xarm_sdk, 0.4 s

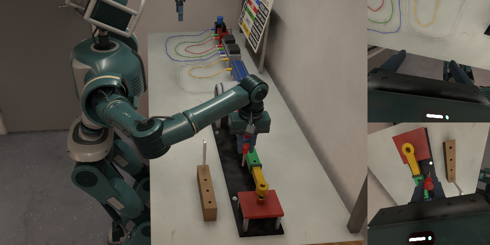R 458 -412 239, 0 2 -100, -100 1 0, 22. L 334 471 346, 0 0 -100, 0 -100 0, 110. Base. Camera 194 -1242 943, 8 81 -58, 100 -9 0
right.set_servo_cartesian([457.9, -411.6, 239.4, 179.9, 1.0, -90.7])
right.set_gripper_position(172)
left.set_servo_cartesian([334.2, 471.2, 345.6, -180.0, -0.1, 0.1])
left.set_gripper_position(850)
base.move(0.0, 0.0, 0.0)

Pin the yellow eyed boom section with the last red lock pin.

right.set_servo_cartesian([502.0, -393.6, 250.7, 180.0, 1.1, -90.7])
right.set_gripper_position(90)
left.set_servo_cartesian([334.3, 471.4, 345.2, -180.0, -0.1, 0.1])
